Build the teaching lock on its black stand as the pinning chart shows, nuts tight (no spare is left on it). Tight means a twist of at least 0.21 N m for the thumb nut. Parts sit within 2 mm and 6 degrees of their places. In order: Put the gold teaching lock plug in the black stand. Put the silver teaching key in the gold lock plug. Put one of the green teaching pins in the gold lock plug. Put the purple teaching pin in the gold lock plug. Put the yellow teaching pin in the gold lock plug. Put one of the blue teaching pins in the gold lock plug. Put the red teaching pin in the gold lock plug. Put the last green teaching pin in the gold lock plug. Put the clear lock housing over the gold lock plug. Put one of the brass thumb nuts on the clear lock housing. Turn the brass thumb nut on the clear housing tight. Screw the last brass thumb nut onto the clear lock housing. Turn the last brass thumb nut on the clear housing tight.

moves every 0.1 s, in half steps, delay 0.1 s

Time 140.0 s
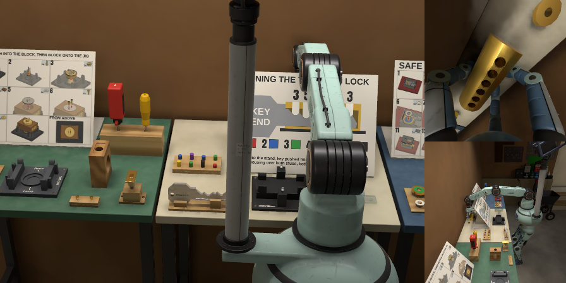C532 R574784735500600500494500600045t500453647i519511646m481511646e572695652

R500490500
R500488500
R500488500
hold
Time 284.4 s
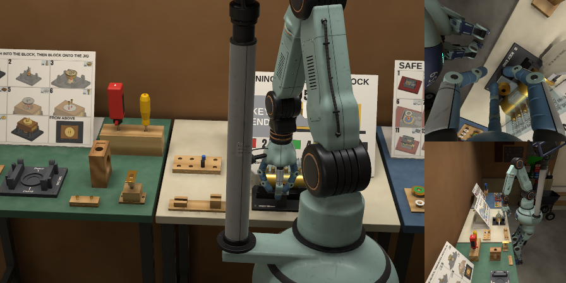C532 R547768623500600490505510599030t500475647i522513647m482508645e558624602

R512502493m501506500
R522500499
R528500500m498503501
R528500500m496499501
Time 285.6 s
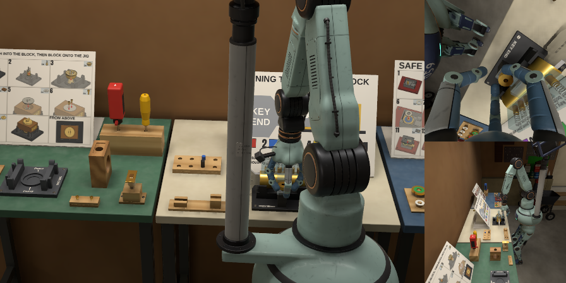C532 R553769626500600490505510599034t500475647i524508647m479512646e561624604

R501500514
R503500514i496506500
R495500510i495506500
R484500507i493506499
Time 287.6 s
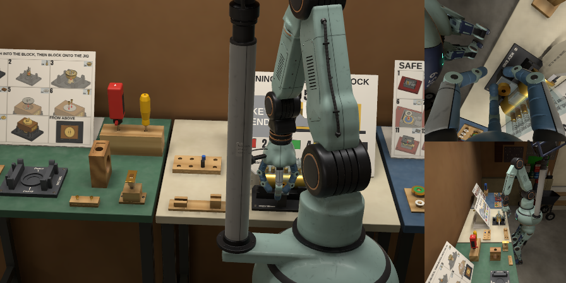C532 R546769623500600491505509599031t500475647i521513646m481509645e558624602

R524500497
R530500500m496503502
R528500502m492503503
R520500507m492503503
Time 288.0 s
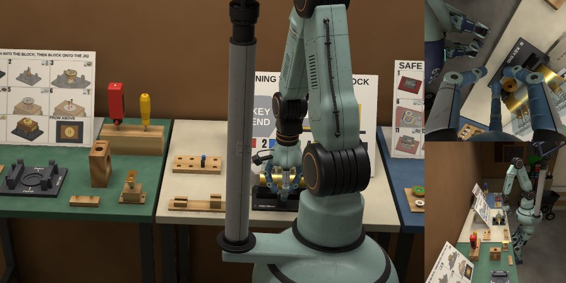C532 R551769622499600491505509599029t500475647i521513646m486510644e560624602

R511500513
R501500516
R495500516m498500500
R495500516m499500500
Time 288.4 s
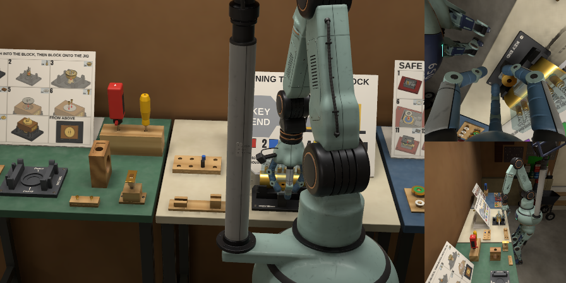C532 R553769625499600491505509599033t500475647i523509646m480512647e562624603

R497500516i498504500
R501500518
R501500516
R495500512i496505500
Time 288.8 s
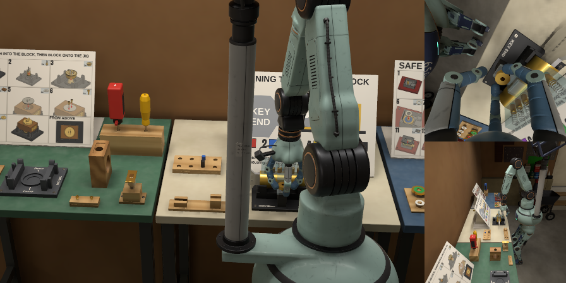C532 R553769628500600491505509599035t500475647i526509647m479512647e561625604

R484500509i494505500
R478500501i494505500
R480500493i498501500
R485502489i501498500
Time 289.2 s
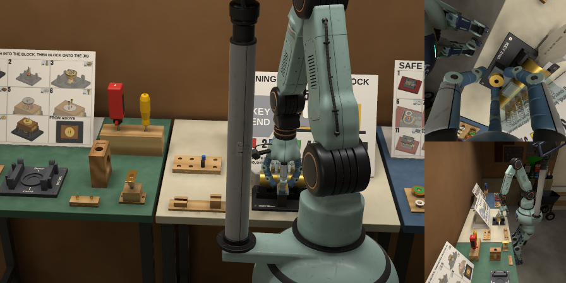C532 R549768629500600491505509599036t500475647i520515647m475513647e560625605

R493502486m505498499
R493502484m508496498
R491500484m510495497
R489500485m512494497
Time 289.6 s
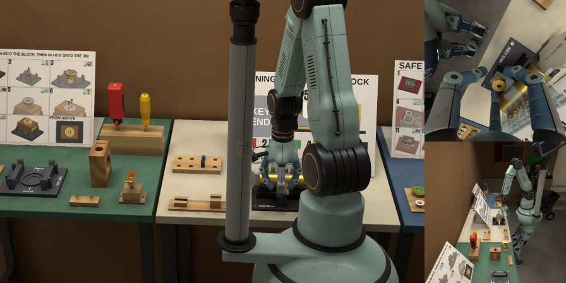C532 R548769626500600491505509599040t500475647i521513647m470516649e559625604

R489500485m515494496
R491500484m516494495
R497500486m515496495
R512500491m511499497
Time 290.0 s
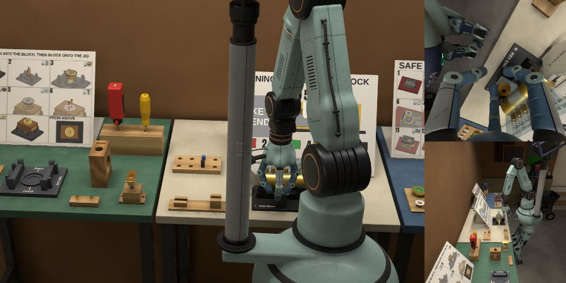C532 R546769623500600491505509599032t500475647i521513647m480509646e558624602

R524500497
R528500500m497502502
R528500502m493503503
R520500507m492503503
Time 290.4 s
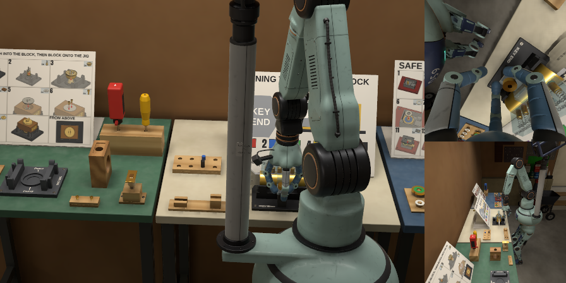C532 R551769622499600491505509599029t500475647i521513647m486510645e560624602

R511500513
R503500516
R497500514
R495500514m499500500
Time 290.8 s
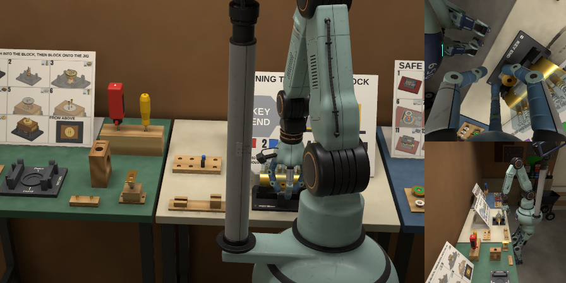C532 R553769625499600490505510599033t500475647i523509647m479512647e562624603

R495500516
R499500518i498505500
R501500518
R493500512
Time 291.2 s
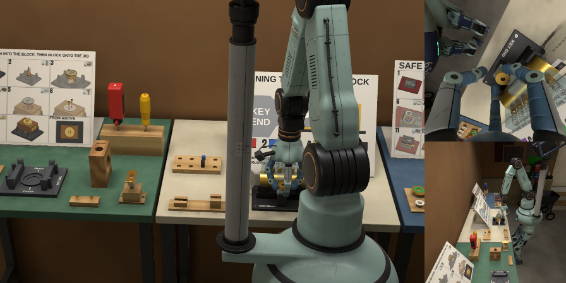C532 R553769628500600491505509599035t500475647i526509647m479512647e561625604

R482502507i494505499
R478502501i494505499
R480500495i498501500
R487500489i501498500
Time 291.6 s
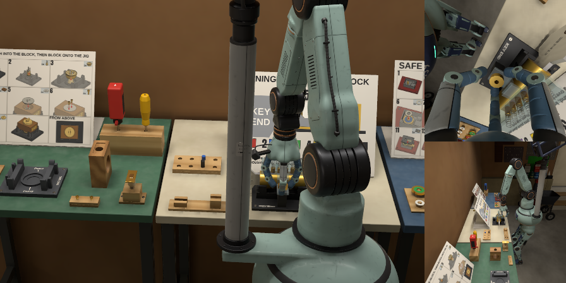C532 R549769629500600491505509599036t500475647i520515646m475513648e560625605

R493500486m506499498
R493502484m508497498
R491502484m510495497
R489500485m512493496
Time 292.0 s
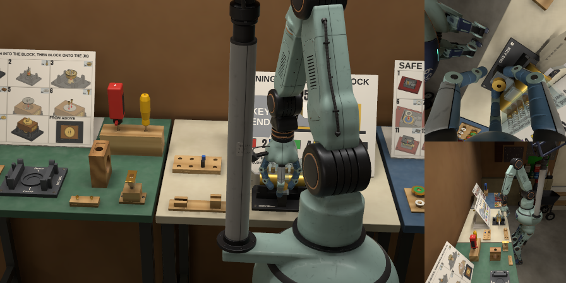C532 R548769626500600491505509599040t500475647i521512646m470517649e559625604

R489500485m515492496
R491500484m517493495
R497500486m516495495
R510500491m512499496
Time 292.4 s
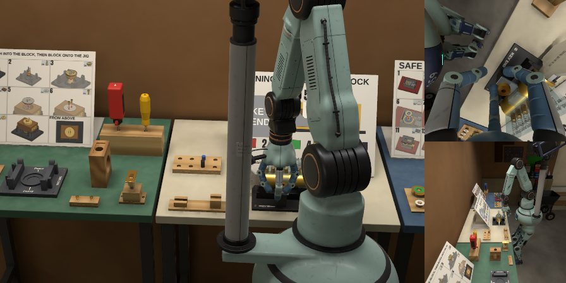C532 R546769623500600491505509599032t500475647i521512646m479509646e558624603

R524500497
R530500498m497503502
R528500500m492503503
R521500509m491503503
